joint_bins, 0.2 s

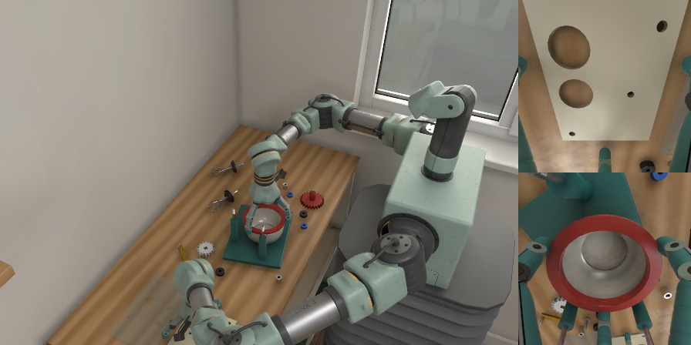R joints 81 23 -90 102 -133 107 89, 468 -62 974, -1 0 -100, -72 69 0, 128, tips 0 -72 148, 62 35 148, -62 35 148. L joints 73 55 -94 100 -129 89 51, 468 327 893, 0 0 -100, 87 50 0, 142, tips 0 95 139, 82 -47 139, -82 -47 139. Torso joints 455. Base. Camera 34 899 2039, 33 -69 -64, -90 -43 0

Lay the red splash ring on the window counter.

142 129 133 132 138 139 125 203 128 128 128 128 128 128 128 128 128 129 128 128 128 128 129 128 255 128 124 130 126 129 131 131 130 130 128 128 128 128
